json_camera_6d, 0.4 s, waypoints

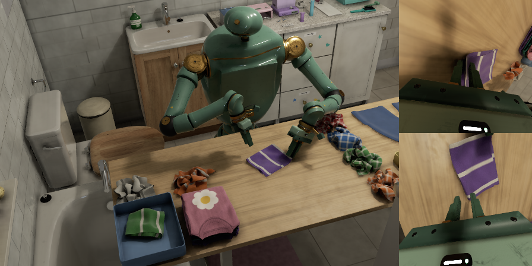R 215 40 1809, 37 83 41, 39 26 -88, 23. L 402 92 1807, -41 88 25, -79 -20 -58, 16. Base. Camera 1243, -7 -78 -62
{"right": {"position": [0.215, 0.040, 1.809], "rotation": [0.844, -0.484, 0.231, 0.392, 0.264, -0.881], "gripper": 0.023}, "left": {"position": [0.402, 0.092, 1.807], "rotation": [0.463, 0.431, -0.775, -0.788, -0.200, -0.582], "gripper": 0.016}, "base": [0.000, 0.000, 0.000]}

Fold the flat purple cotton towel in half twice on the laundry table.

{"right": {"position": [0.215, 0.040, 1.809], "rotation": [0.844, -0.484, 0.231, 0.392, 0.264, -0.881], "gripper": 0.023}, "left": {"position": [0.406, 0.072, 1.791], "rotation": [0.490, 0.420, -0.763, -0.822, -0.068, -0.565], "gripper": 0.016}, "base": [0.000, 0.000, 0.000]}
